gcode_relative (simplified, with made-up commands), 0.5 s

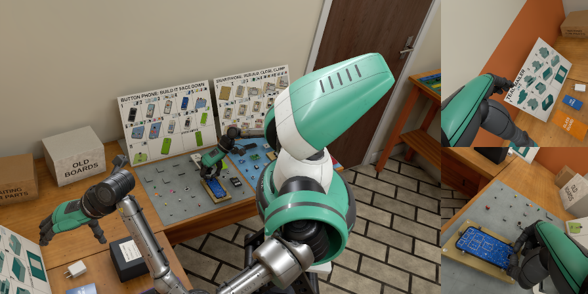R 255 -412 851, -5 12 -99, 86 50 2, 0, tips 17 37 107, 19 56 108, 7 43 74, -10 40 66, -21 39 59. L 530 276 1293, 0 0 -100, -100 0 0, 96, tips 15 12 123, 21 -106 124, 4 -106 125, -13 -107 122, -28 -104 102. Base. Camera 237 854 2098, 0 -76 -64, -99 -9 11

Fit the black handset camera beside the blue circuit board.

T1 G91 G1 X-0.1 Y-0.2 Z-8.1 A-0.2 B0.0 C0.0 S0.5
T1 M100 (thumb) 0.0 4.8 0.1
T1 M100 (index) 0.8 -3.3 0.1
